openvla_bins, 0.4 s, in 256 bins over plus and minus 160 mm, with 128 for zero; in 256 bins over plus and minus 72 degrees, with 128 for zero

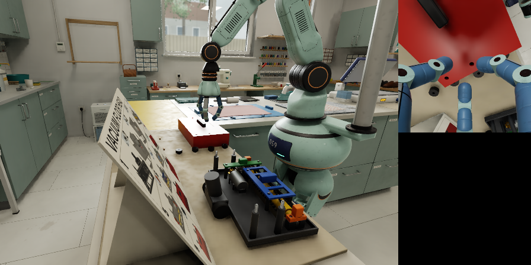R 38 -64 870, -2 95 32, 70 24 -67, 32, tips 0 -24 146, 21 12 146, -21 12 146. Base. Camera 353, 2 -94 -33

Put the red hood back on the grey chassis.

110 112 190 127 164 140 58 128 128 128 128 128 128 128 128 128 128 128 128
